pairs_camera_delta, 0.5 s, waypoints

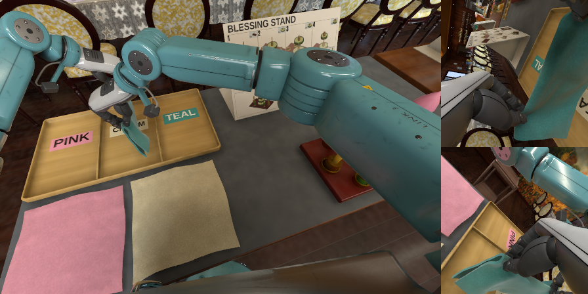R -254 -62 474, -14 43 89, -99 2 -17, 0, tips 14 37 125, 21 52 126, 5 51 126. L -309 -196 568, -14 18 97, -94 27 -18, 0, tips 16 -37 125, 23 -51 126, 4 -49 126. Base. Head -8 55. Camera 507, 0 -57 -82

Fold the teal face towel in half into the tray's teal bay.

R: position x=+0 y=+1 z=+1 thumb thumb_x=+4 thumb_y=+28 thumb_z=-11 index index_x=-2 index_y=-19 index_z=-8 middle middle_x=+0 middle_y=-9 middle_z=-4 | L: position x=+1 y=+0 z=+1 thumb thumb_x=+2 thumb_y=-28 thumb_z=-12 index index_x=-4 index_y=+17 index_z=-8 middle middle_x=+0 middle_y=+9 middle_z=-5 | base forward=+0 left=+0 turn_left=+0.0
